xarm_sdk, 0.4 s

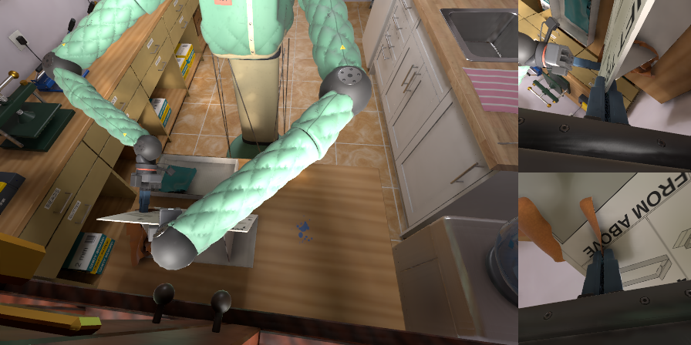R 819 -255 140, 87 1 -50, 22 89 40, 2. L 900 -104 257, -42 -54 -73, 87 1 -50, 3. Base. Camera 1087 207 868, -52 -10 -85, -12 99 -5
right.set_servo_cartesian([819.4, -255.5, 140.4, 141.3, 50.0, 134.3])
right.set_gripper_position(13)
left.set_servo_cartesian([899.5, -103.8, 257.2, -145.7, 27.5, 108.1])
left.set_gripper_position(21)
base.move(0.0, 0.0, 0.0)

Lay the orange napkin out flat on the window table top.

right.set_servo_cartesian([821.2, -256.1, 142.9, 141.2, 50.1, 134.2])
right.set_gripper_position(0)
left.set_servo_cartesian([898.8, -103.6, 257.2, -145.0, 27.4, 107.9])
left.set_gripper_position(1)
base.move(0.1, -0.2, 0.0)
